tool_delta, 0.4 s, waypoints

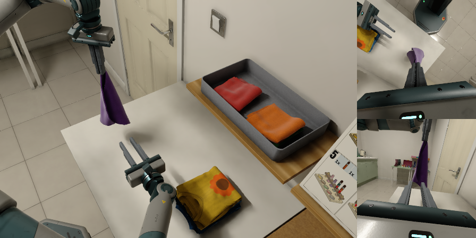R -183 886 714, -53 3 85, 85 0 53, 29. L -274 688 890, 0 100 0, -97 0 23, 3. Base. Camera 1115, 0 73 69, 100 0 0

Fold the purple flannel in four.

R507492524502500500500 L501499500500500539497 B500500500
